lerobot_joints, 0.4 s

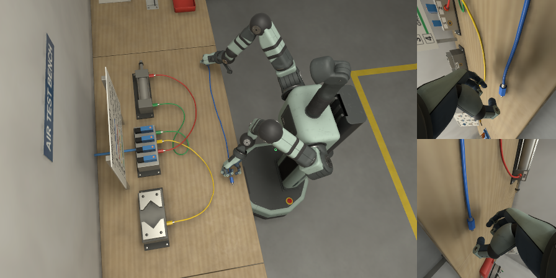R joints 150 30 -28 123 14 31 -59, 388 -537 43, -13 -68 -72, 98 -1 -17, 17, tips 14 19 90, 14 60 92, 5 36 62, -8 34 55. L joints 133 -17 47 125 72 -5 16, 391 140 43, -12 68 -72, -99 0 17, 17, tips 14 -19 91, 14 -60 92, 5 -37 62, -8 -34 55. Torso joints 695. Base. Camera 666 551 1522, -12 -38 -92, -98 17 6
{"right_j1.pos": 149.7, "right_j2.pos": 29.6, "right_j3.pos": -28.4, "right_j4.pos": 123.3, "right_j5.pos": 13.7, "right_j6.pos": 31.2, "right_j7.pos": -58.7, "right_grip.pos": 21, "right_thumb_x.pos": 14.1, "right_thumb_y.pos": 18.6, "right_thumb_z.pos": 90.4, "right_index_x.pos": 13.8, "right_index_y.pos": 60.0, "right_index_z.pos": 91.7, "right_middle_x.pos": 5.4, "right_middle_y.pos": 36.1, "right_middle_z.pos": 62.0, "right_ring_x.pos": -8.3, "right_ring_y.pos": 34.1, "right_ring_z.pos": 55.5, "left_j1.pos": 132.6, "left_j2.pos": -17.3, "left_j3.pos": 47.0, "left_j4.pos": 124.5, "left_j5.pos": 71.6, "left_j6.pos": -4.8, "left_j7.pos": 15.8, "left_grip.pos": 21, "left_thumb_x.pos": 14.0, "left_thumb_y.pos": -18.8, "left_thumb_z.pos": 90.8, "left_index_x.pos": 14.1, "left_index_y.pos": -59.8, "left_index_z.pos": 91.8, "left_middle_x.pos": 5.0, "left_middle_y.pos": -36.7, "left_middle_z.pos": 62.2, "left_ring_x.pos": -8.2, "left_ring_y.pos": -34.0, "left_ring_z.pos": 55.3, "t1.pos": 695.0, "forward.pos": 0.0, "left.pos": 0.0, "turn_left.pos": 0.0}

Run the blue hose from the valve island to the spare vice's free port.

{"right_j1.pos": 146.2, "right_j2.pos": 31.0, "right_j3.pos": -26.8, "right_j4.pos": 122.7, "right_j5.pos": 12.4, "right_j6.pos": 33.8, "right_j7.pos": -59.9, "right_grip.pos": 21, "right_thumb_x.pos": 14.1, "right_thumb_y.pos": 18.6, "right_thumb_z.pos": 90.4, "right_index_x.pos": 13.7, "right_index_y.pos": 60.4, "right_index_z.pos": 92.0, "right_middle_x.pos": 5.4, "right_middle_y.pos": 36.2, "right_middle_z.pos": 61.6, "right_ring_x.pos": -8.3, "right_ring_y.pos": 34.2, "right_ring_z.pos": 55.1, "left_j1.pos": 130.2, "left_j2.pos": -17.8, "left_j3.pos": 44.8, "left_j4.pos": 125.6, "left_j5.pos": 70.4, "left_j6.pos": -0.5, "left_j7.pos": 16.2, "left_grip.pos": 21, "left_thumb_x.pos": 14.1, "left_thumb_y.pos": -18.6, "left_thumb_z.pos": 90.7, "left_index_x.pos": 14.1, "left_index_y.pos": -59.8, "left_index_z.pos": 91.8, "left_middle_x.pos": 5.6, "left_middle_y.pos": -36.1, "left_middle_z.pos": 62.6, "left_ring_x.pos": -8.3, "left_ring_y.pos": -34.0, "left_ring_z.pos": 55.4, "t1.pos": 695.0, "forward.pos": 0.0, "left.pos": -0.1, "turn_left.pos": 0.0}
